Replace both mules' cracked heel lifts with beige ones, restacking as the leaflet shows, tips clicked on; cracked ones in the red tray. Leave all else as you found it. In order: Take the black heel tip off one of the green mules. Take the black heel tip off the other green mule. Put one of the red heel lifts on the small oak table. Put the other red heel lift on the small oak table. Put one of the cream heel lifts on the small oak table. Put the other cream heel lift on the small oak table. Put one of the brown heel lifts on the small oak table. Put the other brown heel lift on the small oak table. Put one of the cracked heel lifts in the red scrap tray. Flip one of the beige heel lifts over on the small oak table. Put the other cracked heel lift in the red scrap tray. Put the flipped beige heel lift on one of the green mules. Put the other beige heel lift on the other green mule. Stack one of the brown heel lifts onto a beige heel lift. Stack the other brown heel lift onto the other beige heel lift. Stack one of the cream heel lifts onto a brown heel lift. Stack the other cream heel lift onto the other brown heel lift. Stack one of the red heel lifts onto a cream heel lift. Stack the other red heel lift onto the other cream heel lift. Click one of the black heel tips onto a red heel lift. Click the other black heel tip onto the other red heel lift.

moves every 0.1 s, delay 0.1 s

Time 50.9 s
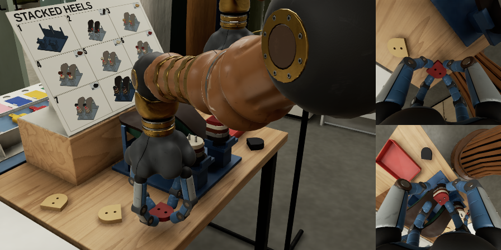C526 R522588465500600501449501414061t500460679i540500679m500540679r460500679e602512398 L485621401500600500556500583040t500529679i531500679m500470678r471500678e525514313

R490509489500503500500 L501508499
R495512493 L501508500
R498514496 L501507500
R500514498 L500505500t500490496i486501494r511499495
R501510499 L500503500
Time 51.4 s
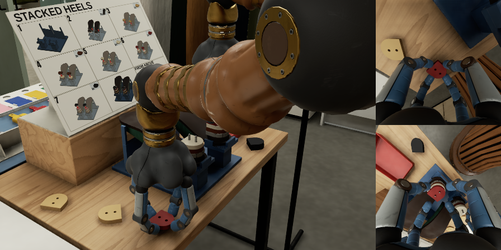C526 R517594460501600500444501417061t500460679i540500679m500540679r460500679e600512399 L485627401500600500556500583040t500529679i531500679m500470678r471500678e524514314

R501507499
R501503499
hold
hold
R501500499
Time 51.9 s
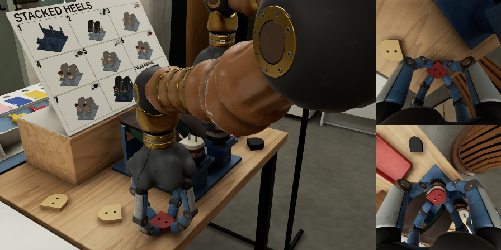C526 R517597460500600500444500417061t500460679i540500679m500540679r460500679e600512399 L485627401500600500556500583039t500529679i531500679m500470678r471500678e524514315

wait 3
R500499500 Lt500495498i493500498m501506498r506500498
R499499500 Lt500499500i499500500m500501500r501500500
Lt500501500i501500500m500499500r499500500
Lt500502500i502500500m500499500r498500500
Lt500502499i502500499m500498499r498500499
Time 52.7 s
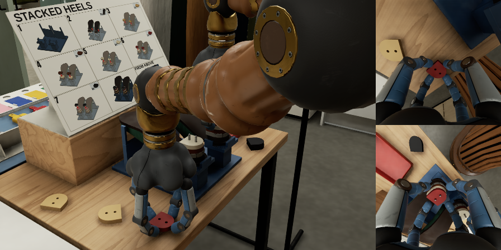C526 R517597460500600500444500417061t500460679i540500679m500540679r460500679e600512399 L485627401500600500556500583042t500531679i533500679m500469679r470500679e524514315

Lt500503500i503500500m500497500r497500500
Lt500509500i509500500m500490500r492500500
Lt500511500i510500500r491500500
Lt500510500r493500500
Lt500504500i503500500
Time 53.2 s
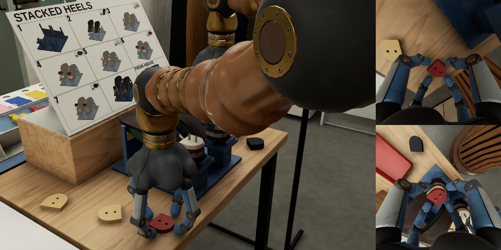C526 R517597460500600500444500417061t500460679i540500679m500540679r460500679e600512399 L485627401500600500556500583061t500541679i541500679m500461678r462500678e524514315

Lt500499500
Lt500497500i499500500
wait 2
Li498500500m500498500
Lm500498501
Rt500506500i495500500m500496500r505500500 L501498499
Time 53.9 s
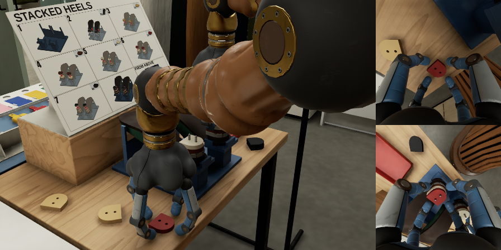C526 R517597460500600500444500417061t500460679i540500679m500540679r460500679e600512399 L485627401500600500556500583063t500541679i541500678m500459678r459500679e524514315

L501496499
Rt500506500i494500500m500496500r505500500 L500491499m500501500
Rt500506500i494500500m500496500r505500500 L500485500
Rt500505500i494500500m500496500r505500500 L501482500
Rt500506500i494500500m500496500r505500500 L501480499
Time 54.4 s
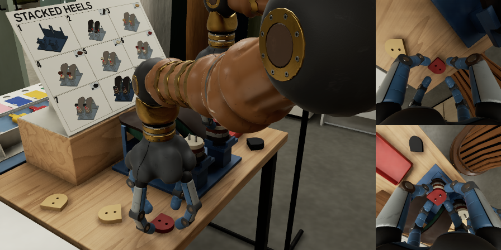C526 R517597460500600500444500417046t500469679i532500679m500534679r467500679e600512399 L485621402500600501556500583063t500541679i540500678m500458679r459500679e525514312

Rt500500499i494500500m500496500r505500500 L501477499
R500500499i499500499m500496500r500500499 L500472500
R500500499m500495500r500499499 L500468501
Rt500502499i495500498m500499499r504500498 L501468500
Rt500506498i490500497m500495497r510500497 L501472500
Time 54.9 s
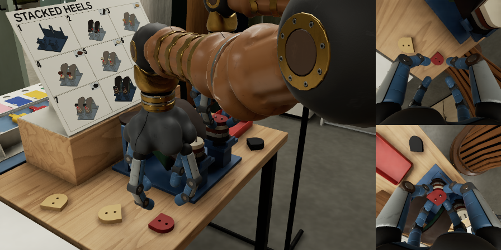C526 R517597460500600500444500417042t500468679i531500679m500530679r468500679e600512399 L485607402500600501556499583063t500541679i540500678m500458679r459500679e527514309

Rt500510497i485500495m500490495r515500495 L501478500
Rt500510496i484500493m500488495r516500494 L501484500
Rm500488495 L501489499
L501494499
hold
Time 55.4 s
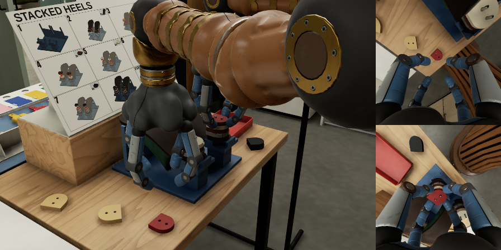C526 R517597460500600500444500417040t500471679i529500679m500530678r469500679e600512399 L485597402500600500556500583063t500541679i540500678m500458679r459500679e528514308

L500499499
hold
hold
R500496499 Li501500500
R500493499
R501490499
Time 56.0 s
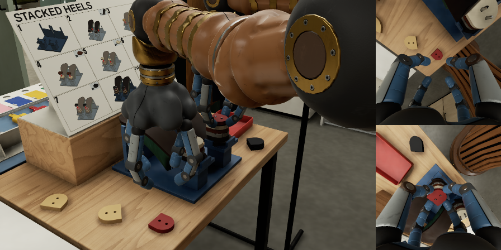C526 R516596460500600500444500417040t500471679i529500679m500530678r469500679e600512399 L485597402500600500556500583063t500541679i541500678m500458679r459500679e528514308

R501488499
R500487499
R501488500
R502490501
R504491501500499500500
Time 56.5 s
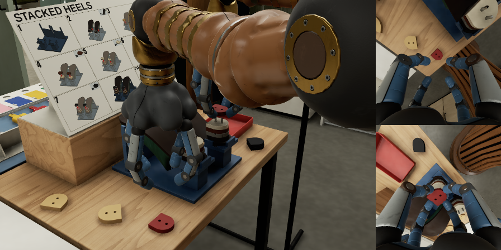C526 R517590461500600500444500417040t500471679i529500679m500530678r469500679e600512399 L485597402500600500556500583063t500541679i541500678m500458679r459500679e528514308

R508493505500495500500
R513496510500491500500
R519499515500487500500
R523500519500484500500 L501499500
R525500521500483500500 L502498502
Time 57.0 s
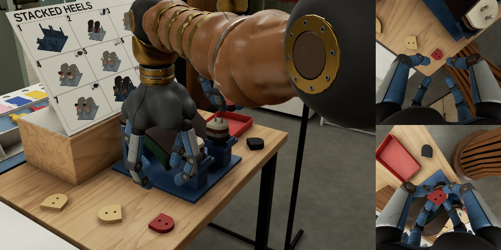C526 R523588466500600500458500409040t500471679i529500679m500530678r469500679e602512398 L485597402500600500556500583063t500541679i541500678m500458679r459500679e528514308

R526500520500483500500 L504497505
R526501520500484500500 L506496511
R525503519501484500500 L508494517
R522507517501483500500 L511491523
R519511515500484499500 L514489528
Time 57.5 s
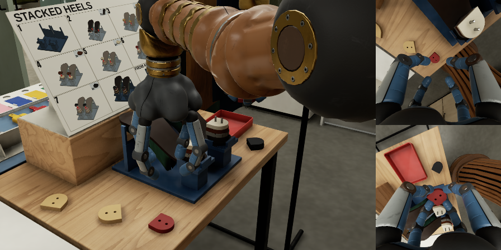C526 R537589478500600500490500401040t500471679i529500679m500530678r469500679e605511399 L488595408500600500556500583063t500541679i541500678m500458679r459500679e526514311

R515519512500488499500 L517488532500501500500
R512526509501491500500 L517487534
R510532506501493500500e496501502 L517487534
R507535504501493500500 L516488531
R505533502501494500500 L513493525
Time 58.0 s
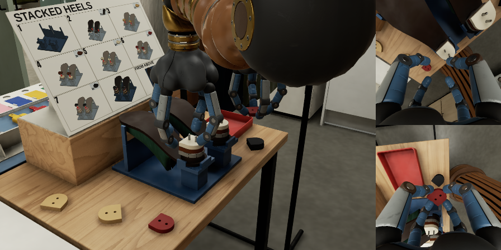C526 R544606485500600499512499401039t500471679i529500679m500530678r469500679e603512402 L497588429500600500557501582063t500541679i541500678m500458679r459500679e520512327

R504528500501495500500 L509499520
R503520500501496500500 L506506513
R501514500 L504510508
R501510499501499501500 L502513502
R501508498 L500513499
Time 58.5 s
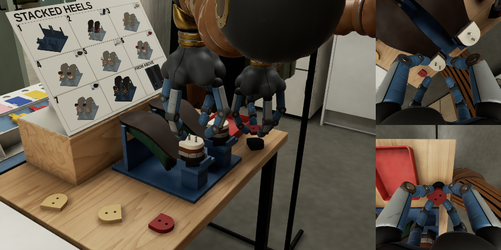C526 R545617486500600500518500402039t500471679i529500679m500530678r469500679e602513404 L500591437500600499557501582063t500541679i541500678m500458679r459500679e518511334

R501507498 L500514498
R500507499 L500513499
R500507499 L500511499
R501507498 L500508498
R501506499
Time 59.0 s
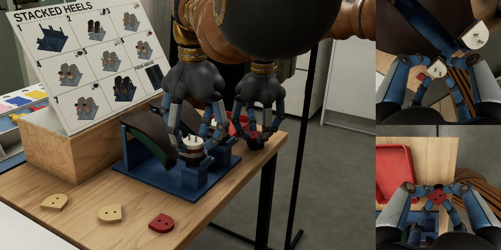C526 R545621485500600500519500402039t500471679i529500679m500530678r469500679e601513405 L500599437500600500557500582063t500541679i541500678m500458679r459500679e518511335

R500506499 L501500498
hold
hold
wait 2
Ri485501493m499488495
hold
